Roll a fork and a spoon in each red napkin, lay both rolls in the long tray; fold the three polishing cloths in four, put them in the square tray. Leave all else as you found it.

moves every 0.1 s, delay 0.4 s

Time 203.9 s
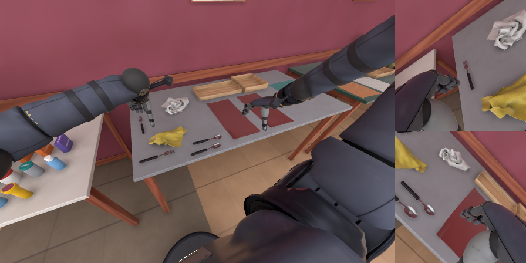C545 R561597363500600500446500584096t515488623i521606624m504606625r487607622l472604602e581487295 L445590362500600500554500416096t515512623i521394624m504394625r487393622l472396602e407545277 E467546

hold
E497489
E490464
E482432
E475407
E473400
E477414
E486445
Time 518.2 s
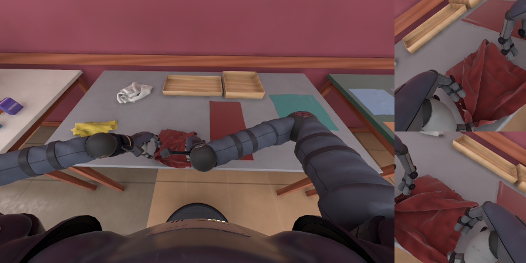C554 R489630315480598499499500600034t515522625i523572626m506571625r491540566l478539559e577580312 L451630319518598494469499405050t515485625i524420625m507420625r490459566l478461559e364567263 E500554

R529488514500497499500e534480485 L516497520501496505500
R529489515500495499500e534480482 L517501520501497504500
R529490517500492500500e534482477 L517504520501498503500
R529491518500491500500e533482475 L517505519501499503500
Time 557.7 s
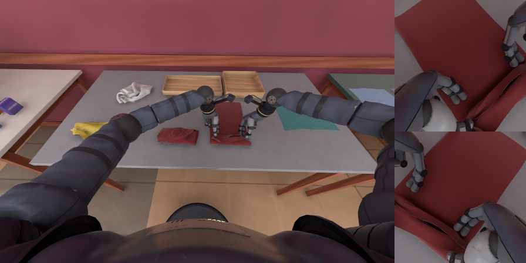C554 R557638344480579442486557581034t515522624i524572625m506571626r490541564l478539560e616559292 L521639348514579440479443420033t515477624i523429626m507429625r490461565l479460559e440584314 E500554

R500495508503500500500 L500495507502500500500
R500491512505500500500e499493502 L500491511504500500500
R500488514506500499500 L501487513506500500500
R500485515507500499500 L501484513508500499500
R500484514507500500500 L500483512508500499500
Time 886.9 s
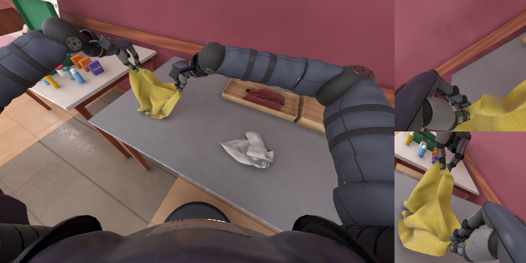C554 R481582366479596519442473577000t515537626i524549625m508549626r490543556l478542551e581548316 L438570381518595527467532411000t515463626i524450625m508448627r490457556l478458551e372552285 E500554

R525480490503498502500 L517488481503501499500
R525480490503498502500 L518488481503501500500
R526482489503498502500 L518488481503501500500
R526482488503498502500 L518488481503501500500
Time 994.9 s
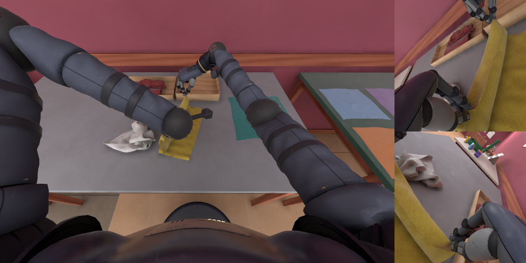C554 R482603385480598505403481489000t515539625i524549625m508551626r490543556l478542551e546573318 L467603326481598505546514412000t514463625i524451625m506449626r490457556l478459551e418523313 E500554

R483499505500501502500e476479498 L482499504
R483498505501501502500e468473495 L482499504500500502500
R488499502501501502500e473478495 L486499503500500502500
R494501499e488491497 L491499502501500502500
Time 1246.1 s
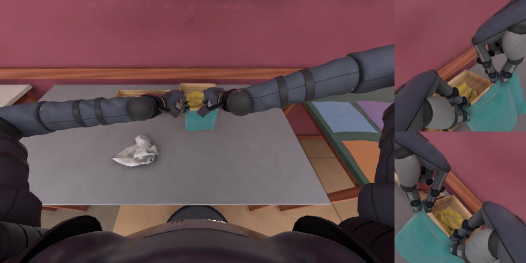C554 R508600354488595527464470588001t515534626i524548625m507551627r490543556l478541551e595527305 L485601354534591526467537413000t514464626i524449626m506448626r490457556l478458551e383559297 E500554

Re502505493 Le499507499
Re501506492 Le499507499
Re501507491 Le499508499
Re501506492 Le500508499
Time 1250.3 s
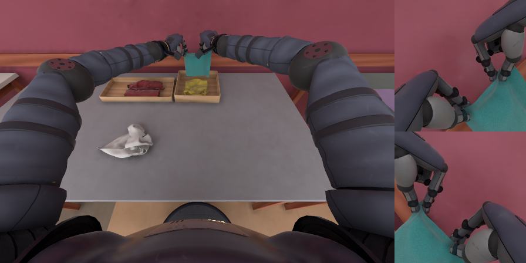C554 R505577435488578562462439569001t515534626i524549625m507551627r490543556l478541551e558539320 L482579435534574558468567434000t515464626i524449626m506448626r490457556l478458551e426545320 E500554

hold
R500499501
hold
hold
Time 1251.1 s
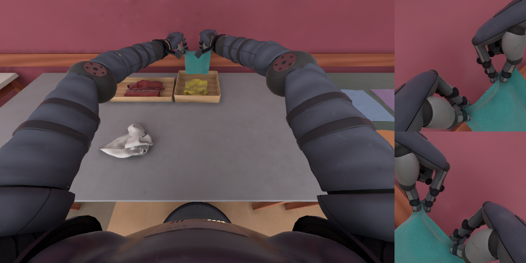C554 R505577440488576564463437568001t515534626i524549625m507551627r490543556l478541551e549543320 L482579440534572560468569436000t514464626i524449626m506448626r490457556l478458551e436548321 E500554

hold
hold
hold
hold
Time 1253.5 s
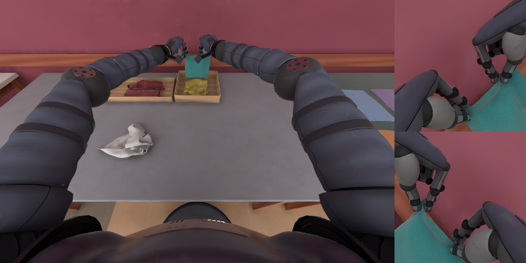C554 R505583437488576563463437569001t515534626i524549625m507551627r490543556l478541551e556547320 L482584437534572560468569435000t514464626i524449626m506448626r490457556l478458551e429552320 E500554

R501513489499500500500 L500513489
R500513489 L500513489
R501513489499500500500 L499513489499500500500
R500513488 L500513488
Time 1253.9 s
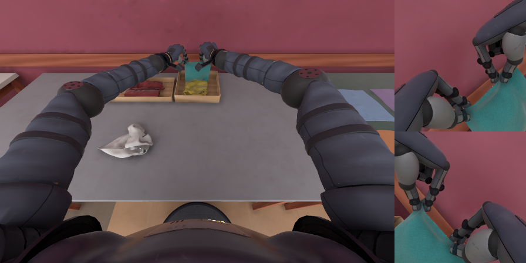C554 R505589433488576563463437568001t515534626i524549625m507551627r490543556l478541551e564553320 L482590433534573560468569435000t514464626i524449626m506448626r490457556l478458551e421560318 E500554

R501513488499500500500 L500512488499501500500
R501513488498500500500 L500512488498501500500
R500511488498500500500e508500498 L500511487498500500500
R500511487498500500500 L499511487498500500500
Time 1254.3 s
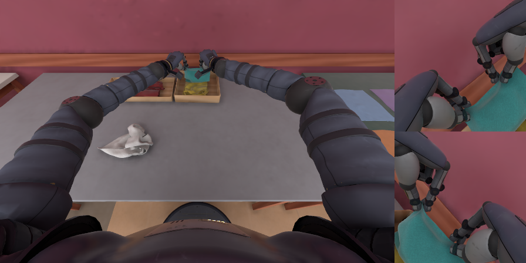C554 R505595428488577563463438569001t515534626i524549625m507551627r490543556l478541551e569557319 L481596428534573559468568434000t514464626i524449626m506448626r490457556l478458551e417570316 E500554

R500511487498499500500 L499511487498500500500
R501512487498499500500 L500510487498500500500
R501511487498500500500 L500511487498500500500
R501510487497500499500 L500510487498500500500
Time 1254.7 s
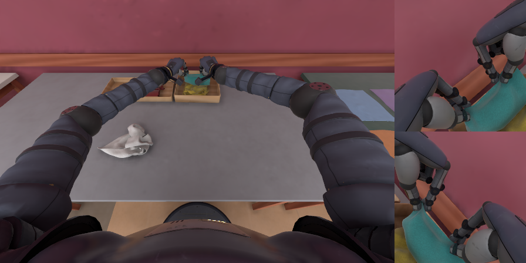C554 R505600422488578561463439571001t515534626i524549625m507551627r490543556l478541551e573560318 L482601422534575557468566433000t514464626i524449626m506448626r490457556l478458551e413576312 E500554

R500510486497500499500 L500510486497500500500
R500510486497500500500 L500510486
R501510487 L500509486498501500500
R501507490498500500500 L500507489498501500500
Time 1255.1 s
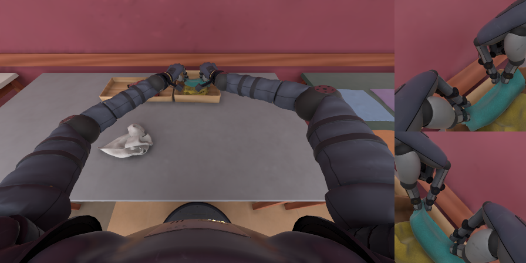C554 R505605417487580559463441572001t515534626i524549625m507551627r490543556l478541551e577562316 L481606416534576555468564431000t514464626i524449626m506448626r490457556l478458551e410581309 E500554

R500504493 L499504493498500500500
R500502497 L499502497
L500500499
hold
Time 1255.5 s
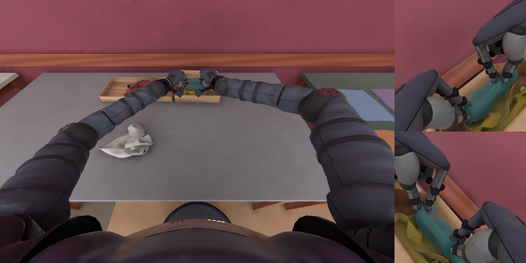C554 R505610410488582555463445574001t515534626i524549625m507551627r490543556l478541551e580563315 L482611410534578552468562429000t514464626i524449626m506448626r490457556l478458551e407585306 E500554

hold
R500500497497500500500 L500500498498500500500
R500500495495500500500 L500500496495500500500
R501500495495500500500 L499500495494500500500
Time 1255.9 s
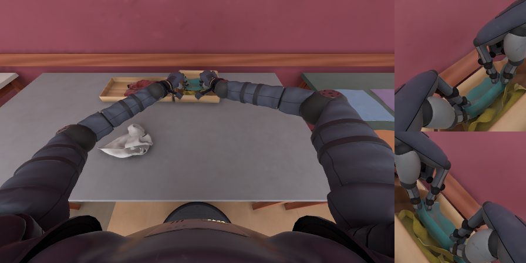C554 R505611409488583554463445575001t515534626i524549625m507551627r490543556l478541551e581564315 L482612408534579551468561427000t514464626i524449626m506448626r490457556l478458551e406586305 E500554

R501501495495500500500 L500500495495500500500
L500500497497500500500
hold
R500500500499500500500
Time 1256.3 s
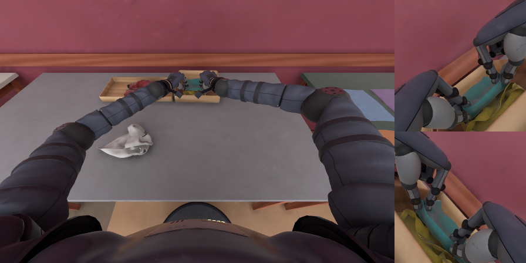C554 R505611407488586550463449578001t515534626i524549625m507551627r490543556l478541551e581562315 L482612407534581547468557425000t514464626i524449626m506448626r490457556l478458551e405584306 E500554

hold
hold
R500499500 L499499500
R500498501t501515495i499496498m499495496r500500501l500500501e497495502 L500498501t502484495i498505498m500504497r500500501l500500501
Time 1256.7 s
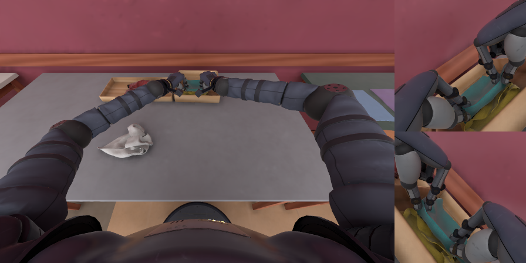C554 R505612406488587547463452580001t515534626i524549625m507551627r490543556l478541551e581559315 L482612406534583544468554422000t514464626i524449626m506448626r490457556l478458551e404582306 E500554

R500498501t501504497i500507500m499505498r501497503l501498503 L500497501t501497497i500493501m500495498r500500503l501501504
R499498501t500494499i501516502m499514499r500498506l501498505 L501497501t501508498i500486500m500486499r500502508l501502506
R499498501t500490499i500516500m500515499r500499505 L501498501t501511498i500484499m500486500r500502505l500501503
R499497501i499514499m500512500r500500503 L501498501i499489498m500489501r500501503l500500502
Rt500495500i499506499m500505500r500500502l500500502 Li500493499m500496500r500500502l500500502
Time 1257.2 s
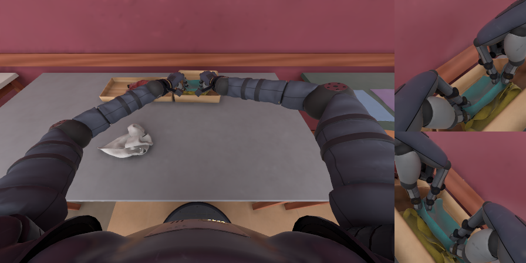C554 R505612406488588547463452580001t515534626i524549625m507551626r490543556l478542551e580558316 L482612406534583544468554422000t514464626i524449626m506448626r490457556l478458551e404582306 E500554

Rr500500502 Li500498500m500499500
R499500500r500500502l500500502 Lr500500502
Rr500500502l500500502 Lr500500502l500500501
R500500500r500500502
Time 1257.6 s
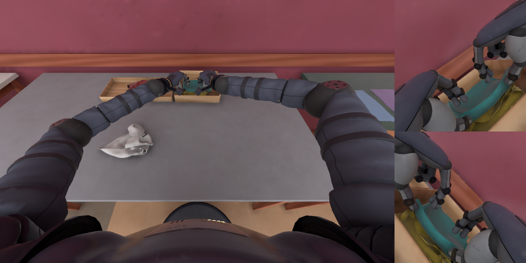C554 R505611407488588547463452580024t515527624i524566626m506567625r490541562l479539556e580557316 L482611407534583544468554422024t515473624i524434625m506433625r490459562l478460556e404581307 E500554

hold
R501499499 L500499499l501501501
R502494497497500500500 L498493497496500500500
R504487494493500500500 L496487494493500500500e491476505
R507481491491500499500 L494481491492500501500
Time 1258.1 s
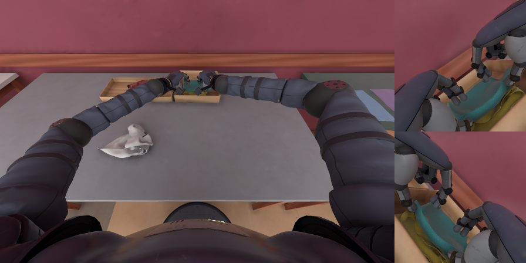C554 R505611407488588547463452580028t515525624i523568625m506568625r490540565l478539559e580557316 L482611407534583544468554422027t515475624i524432625m506432625r490459566l478460559e405581307 E500554

R508478488491500499500 L493478489491499503500
R508477488492500499500 L492477488492498505500
R508478488493500499500e506471494 L493477487493498505500
R508478488494500499500e506472493 L493477488494499506500
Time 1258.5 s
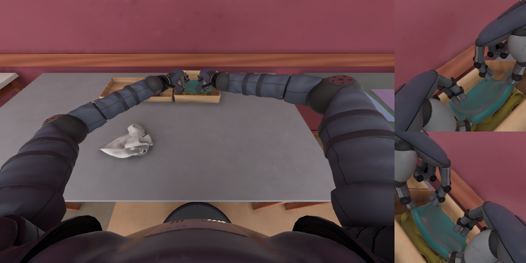C554 R506608406488590542463456582028t515525624i523568625m506568625r490540566l478539559e581553316 L481608405534585540468550420027t515475624i524432625m506432625r490459566l479461560e402576308 E500554

R508479488494500500500e506476493 L493478488494499506500
R506483491495500500500e505481493 L494483491495499504500
R504489494497500499500 L497489494497499503500
R502495497 L499495498
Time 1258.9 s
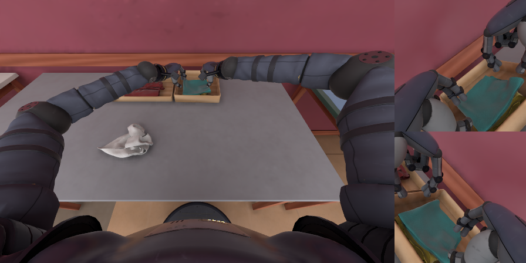C554 R509599400489594531463467587028t515525624i523568625m506568625r490540566l478539559e583539314 L477599400528591530467538414027t515475624i524432625m506432625r490459566l479461560e398565308 E500554

hold
L500500500
hold
R499499499t500496500i500504500m500504500 L498500499t500505500i500495500m500495500
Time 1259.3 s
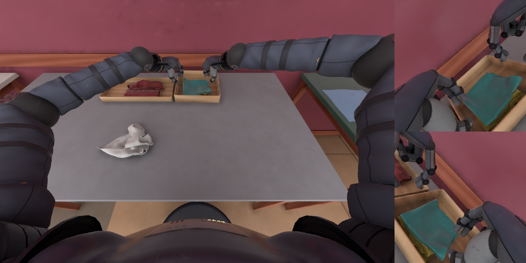C554 R512591396489596525463473589028t515525624i523568625m506568625r490540566l478539559e585531311 L475591396521595524466530411027t515475624i524432625m506432625r490459566l479461560e397559308 E500554

R493499494499499500500t500488500i500512500m500512500 L490499494499500501500t500512500i500487500m500488500
R487498487497497499500 L480498487498500501500
R481496480497495498500 L470497481497500502500
R476495476497494497500 L463497476497500502500
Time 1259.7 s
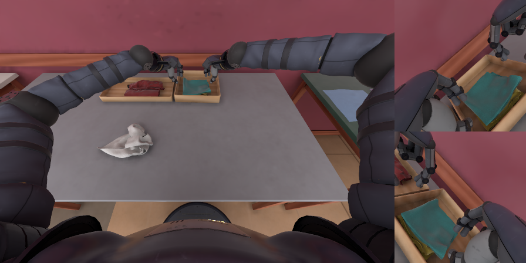C554 R513591396490596524462474589028t515525624i523568625m506568625r490540566l478539559e586530311 L475591396521595524466530411027t515475624i524432625m506432625r490459566l479461560e397559308 E500554

R474495475496494497500 L461495475497501503500
R475496475495494498500e488489501 L462496475496501503500e473491473
R475497475495493498500 L463496476496501502500e474491472
R476496475496493498500 L462497476497500503500e476494471
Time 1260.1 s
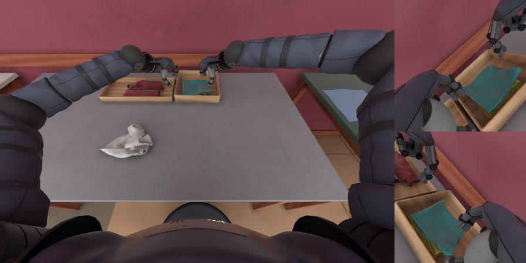C554 R507590390490597521458477588050t515514624i523580625m506580625r490540566l478539559e584529311 L466591390519596521466527410051t515486624i524420625m506420625r490459566l479461560e390558303 E500554

R475497475496493498500 L461497475497500503500
R474498476496493498500 L462496475496501503500
R473501477497493498500 L463497475496501503500
R473504478498493498500 L463499474496500503500
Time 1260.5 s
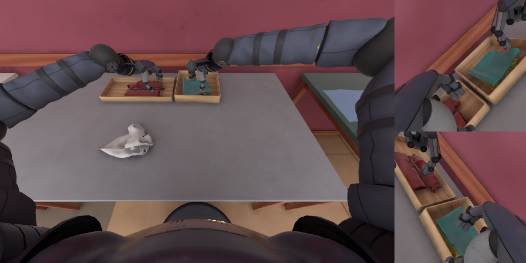C554 R496588379492599514449484585052t515513624i524580625m506580625r490540566l478539559e580524312 L449589379515597517464521409052t515487624i524420625m506420625r490459566l479461560e377555291 E500554

R472505478498492498500 L464502472496501503500
R472504478498492498500e481498503 L466504470497502503500
R473505478498492498500e480497502 L467505469497501502500
R473505478499492499500 L467506469496501503500
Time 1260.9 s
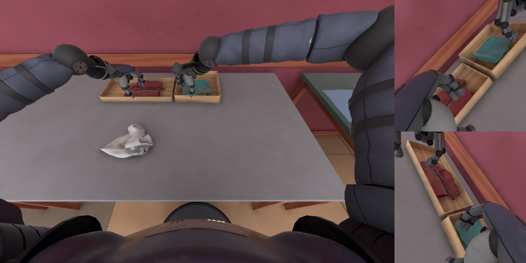C554 R485588368494600508440490579052t515513624i524580625m506580625r490540566l478539559e574523313 L432588368511599512463515408052t515487624i524419625m506420625r490459566l479461560e368553277 E500554

R472504478499492499500 L467506469496502503500
R472505479498492498500 L468506470497502503500
R473505479498492498500 L468506470497501503500
R474505479498492499500 L468506470497501503500
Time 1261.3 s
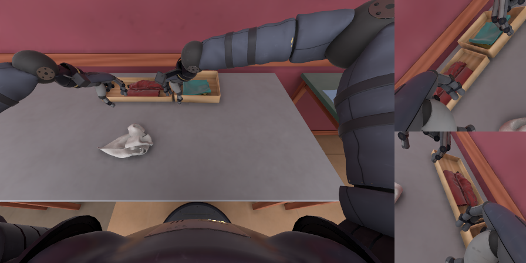C554 R472590358497600504430495572052t515513624i524580625m506580625r490540566l478539559e565522314 L416589355507599508461510408052t515487624i524419625m506420625r490459566l479461560e361552261 E500554

R479503484499494499500e483501500 L476504477497501502500
R487502489499497499500e487498499 L485502485
R494501495499499500500 L493501493
hold
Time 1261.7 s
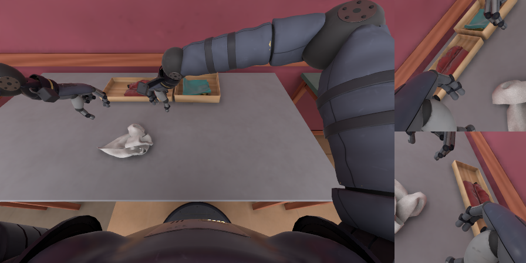C554 R460592348499600502422498562052t515513624i524580625m506580625r490540566l478539559e556524316 L401592341502600503459503409052t515487624i524419625m506420625r490459566l479461560e358551245 E500554

hold
hold
L502505496500498500500t500501500i500499500m500499500
L504512491500496500500
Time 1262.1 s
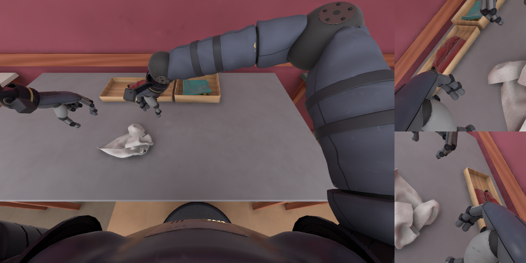C554 R453593343501600500418500558052t515513624i524580625m506580625r490540566l478539559e550524316 L393593333500600501458501409052t515487624i524419625m506420625r490459566l479461560e358550236 E500554

L505517488500495500500m500499500
L506520485500493500500
L507522484500493500500
L508522484500493500500e501500488
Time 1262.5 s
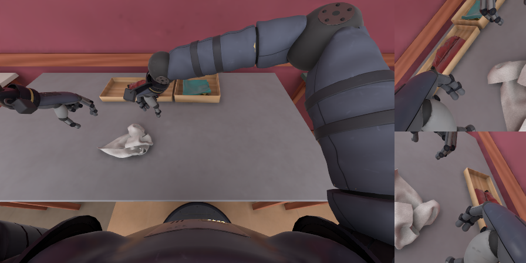C554 R453594343500600500418500558052t515513624i524580625m506580625r490540566l478539559e550524316 L393594333500600500459500409052t515487624i524419625m506420625r490459566l479461560e358550235 E500554

L508521484500493500500e501501487
L507520485501493500500
L505516488500494500500
L504510493500496500500
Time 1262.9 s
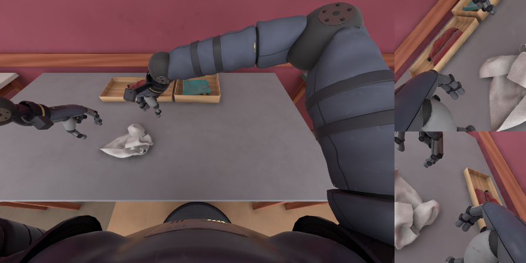C554 R453594343500600500418500558052t515513624i524580625m506580625r490540566l478539559e550524316 L396603327500600500468500405054t515487624i524419625m506419625r490459566l479461560e359549230 E500554

L502505497
hold
hold
hold
